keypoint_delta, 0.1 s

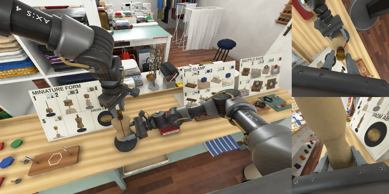R -119 568 314, -94 26 -23, -24 0 97, 58. L -115 389 315, 0 100 0, -51 0 -86, 33. Base. Camera 655, 0 69 72, 100 0 0

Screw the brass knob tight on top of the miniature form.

R500500500498500509502500489 L500500500498500496502500503 B500500500
